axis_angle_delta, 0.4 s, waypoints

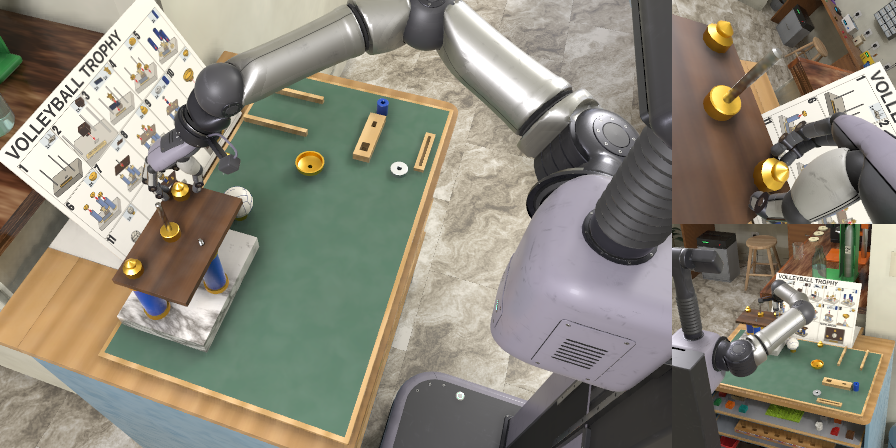R 617 -51 178, -1 -1 -100, 88 47 -1, 35, tips 12 15 104, 20 63 106, 5 63 105, -8 34 55. Base. Camera 207 372 866, 19 -53 -83, -94 -33 -1

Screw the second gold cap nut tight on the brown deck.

position: 0.1 0.0 0.0; rotation: 0.00 0.00 1.00 36.8; gripper: 3.5; thumb: 0.0 0.0 0.0; index: 0.0 0.0 0.0; middle: 0.0 0.0 0.0; ring: 0.0 0.0 0.0
base: 0.0 0.0 0.0
